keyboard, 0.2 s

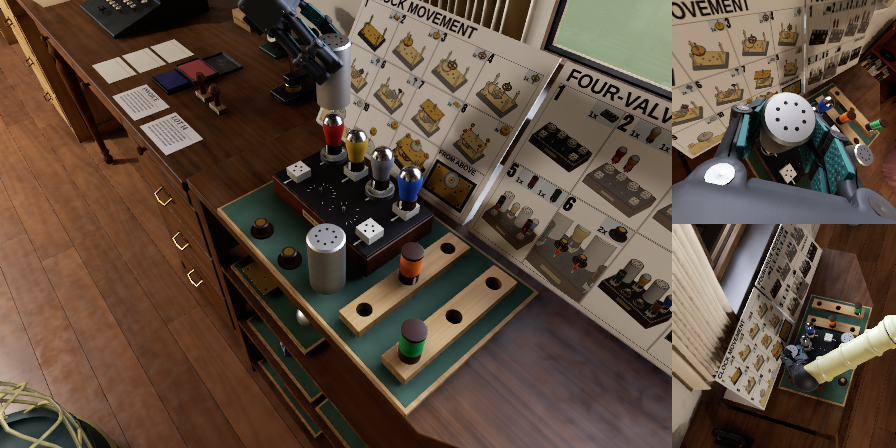R -15 341 677, 70 70 -12, -16 -1 -99, 54. Camera 596, -1 73 68, 100 1 0

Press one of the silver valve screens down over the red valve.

> d1 f7 w1 x10
